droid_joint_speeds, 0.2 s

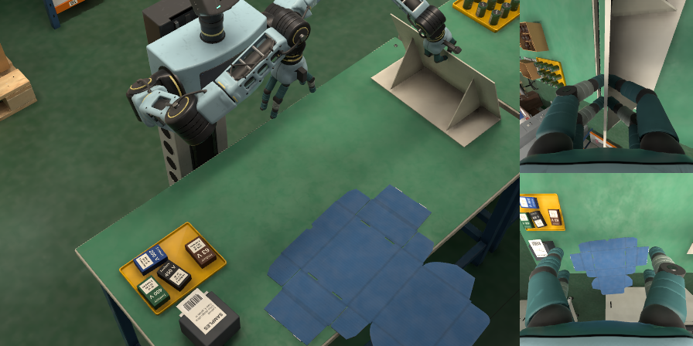R joints 119 11 -69 86 119 -115 -3, 348 8 1281, 0 0 -100, 0 100 0, 112, tips 19 -66 131, 19 66 131, -19 66 131, -19 -66 131. L joints 13 114 -34 97 -101 69 -85, 357 666 1033, 0 51 -86, 0 -86 -51, 0, tips 19 7 130, 19 -6 131, -19 -6 131, -19 6 131. Torso joints 732. Base. Camera 1193 -799 2500, -46 39 -80, 66 76 -1

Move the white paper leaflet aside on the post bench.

[0.00, 0.00, 0.00, 0.00, 0.00, 0.00, 0.00, 0.00, 0.000, 0.000, 0.000, 0.000, 0.000, 0.000, 0.000, 0.000, 0.000, 0.000, 0.000, 0.000, 0.00, 0.00, 0.00, 0.02, -0.01, 0.00, 0.03, 1.00, 0.000, 0.000, 0.000, 0.000, 0.000, 0.000, 0.000, 0.000, 0.000, 0.000, 0.000, 0.000, 0.000, 0.000, 0.000, 0.00]
